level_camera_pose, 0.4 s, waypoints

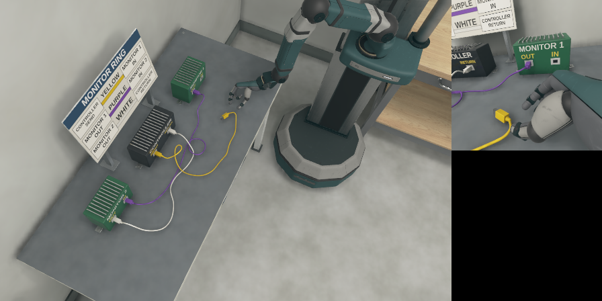R 91 1411 961, -43 64 -63, -83 0 56, 16, tips 15 25 125, 15 68 125, 7 43 74. Base. Camera 1454, 3 89 46, 100 -3 0
R523853490457564437417500556016t500500500i500500500m500500500 B500500500

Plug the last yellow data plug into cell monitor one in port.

R515855483459564435415500553016t500501500m500499499
